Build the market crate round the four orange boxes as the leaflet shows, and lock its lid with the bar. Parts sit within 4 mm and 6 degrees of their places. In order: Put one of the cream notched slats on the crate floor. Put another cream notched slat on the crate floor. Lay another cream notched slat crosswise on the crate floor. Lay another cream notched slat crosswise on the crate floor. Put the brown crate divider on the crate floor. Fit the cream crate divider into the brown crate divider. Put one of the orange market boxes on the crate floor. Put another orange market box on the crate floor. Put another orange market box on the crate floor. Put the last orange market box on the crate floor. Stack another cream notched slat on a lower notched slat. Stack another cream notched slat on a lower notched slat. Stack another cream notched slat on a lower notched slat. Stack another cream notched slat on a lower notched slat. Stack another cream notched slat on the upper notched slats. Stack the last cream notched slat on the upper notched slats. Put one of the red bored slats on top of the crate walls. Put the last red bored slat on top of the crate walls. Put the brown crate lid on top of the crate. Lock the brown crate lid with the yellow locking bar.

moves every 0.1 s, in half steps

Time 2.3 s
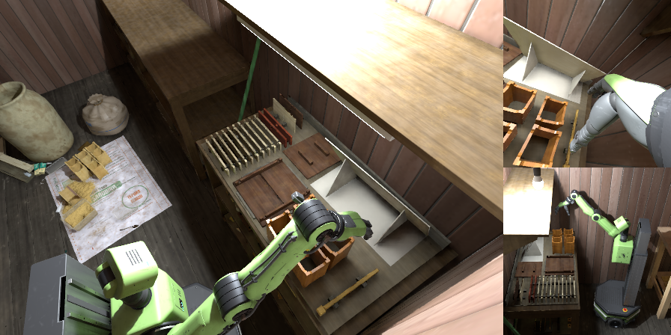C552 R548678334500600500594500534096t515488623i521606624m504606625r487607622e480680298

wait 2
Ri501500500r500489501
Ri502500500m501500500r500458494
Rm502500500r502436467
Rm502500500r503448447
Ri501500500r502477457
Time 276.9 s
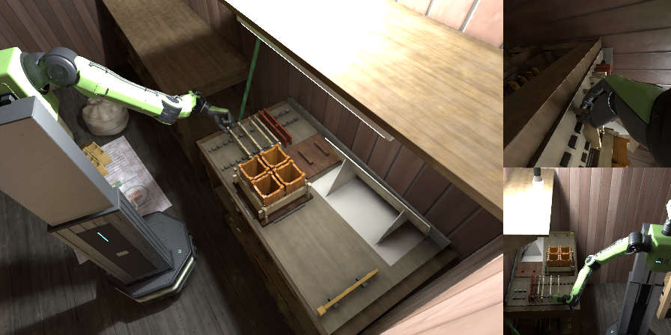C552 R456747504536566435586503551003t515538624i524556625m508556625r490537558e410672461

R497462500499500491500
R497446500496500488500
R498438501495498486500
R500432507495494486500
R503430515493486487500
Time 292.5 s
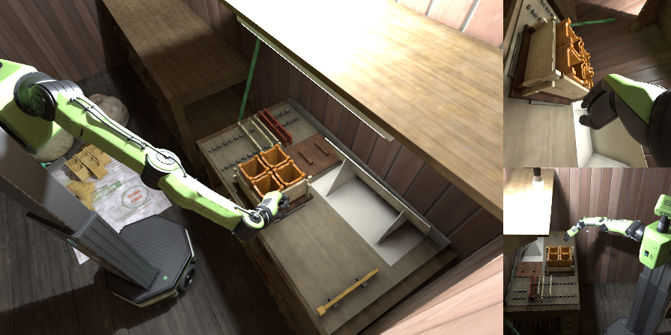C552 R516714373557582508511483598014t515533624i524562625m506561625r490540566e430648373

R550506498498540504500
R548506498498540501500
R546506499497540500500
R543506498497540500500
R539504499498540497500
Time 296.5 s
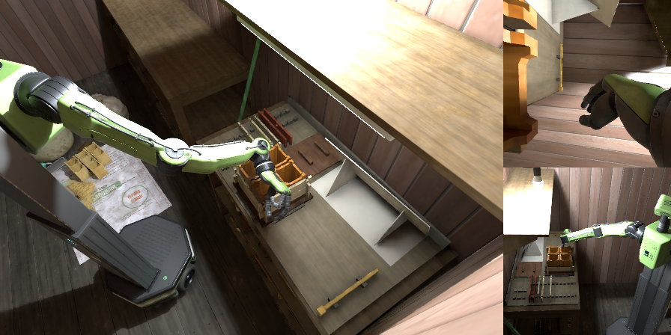C552 R505706365471553420589483457014t515533624i524562625m506561625r490540566e433655389

B500500509
B499500521
R500500503 B498500533
B498500544
R498498504 B497500553
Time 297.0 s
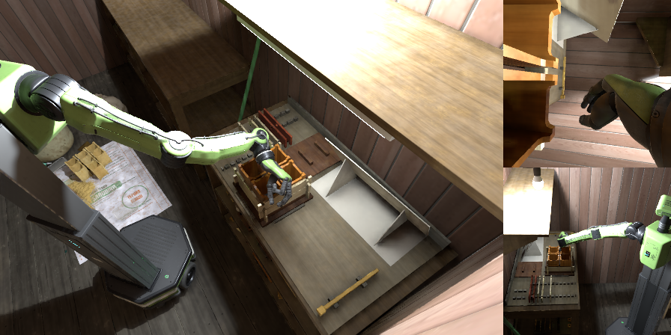C552 R508706381478553418592483465014t515533624i524562625m506561625r490540566e434655399

B497500561
R500500503 B496500568
B497500575
R500500503500500500500 B496500580
B496500582
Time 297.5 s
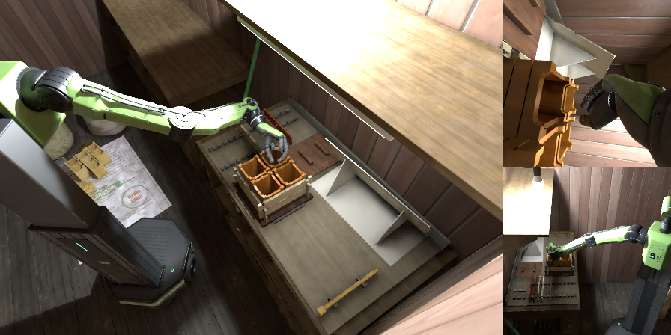C552 R509706428499553415598483489014t515533624i524562625m506561625r490540566e433655427

B496500584
R497498500 B496500584
B496500582
B496500578
B496500574
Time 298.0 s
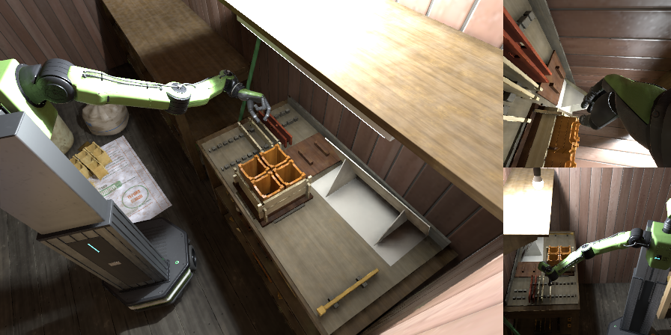C552 R495705482524553419597483518014t515533624i524562625m506561625r490540566e423655458

R502500499 B497500568
B497500560
B497500551
B498500541
R500500497 B499500530
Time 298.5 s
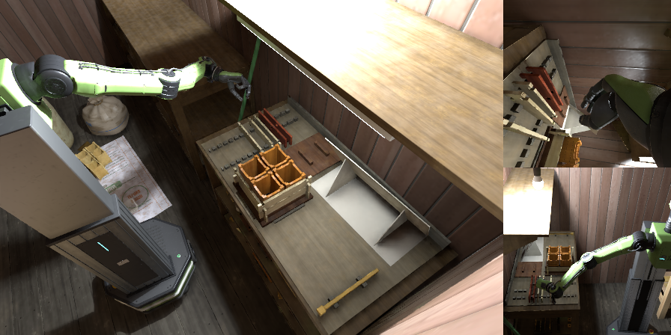C552 R477705516540553425591483537014t515533624i524562625m506561625r490540566e411655478

R502500499 B499500519
R502500499
R503500498
hold
hold
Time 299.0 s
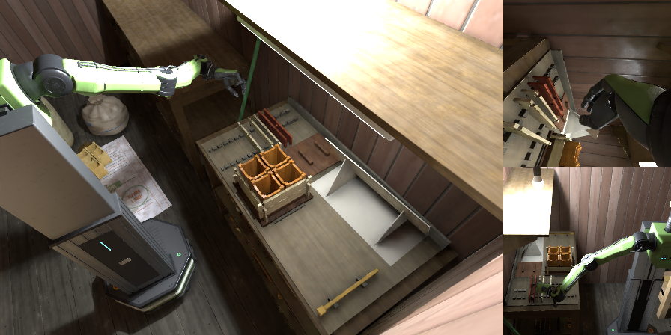C552 R473706521542553427590483540014t515533624i524562625m506561625r490540566e409655481

hold
hold
R500498500
R500492500e500494500
R499490498e500490500
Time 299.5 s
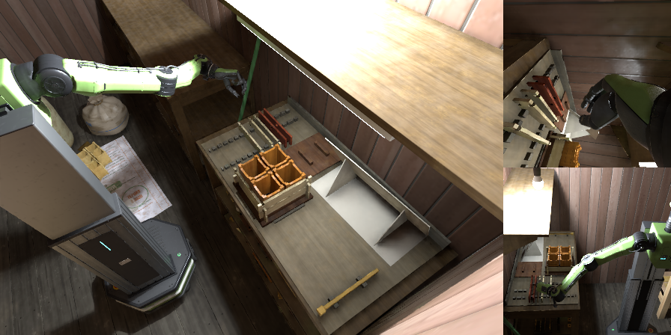C552 R474705521542553427590483540014t515533624i524562625m506561625r490540566e409655481

hold
hold
R500500500
hold
hold
hold
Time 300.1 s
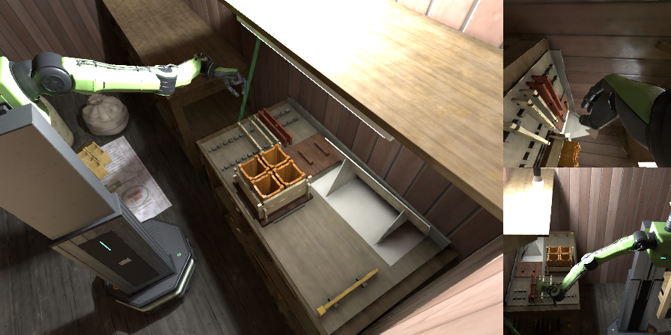C552 R474704521542553427590483540014t515533624i524562625m506561625r490540566e409654481

R500504500e500506500
R500510500e500512500
R500510500e500512500
hold
hold
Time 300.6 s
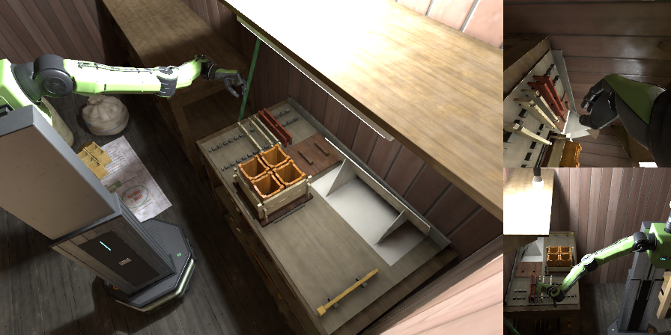C552 R474706521542553427590483540014t515533624i524562625m506561625r490540566e409656481

hold
R497498500
R497492500e500494500
R500488500e500488500
hold
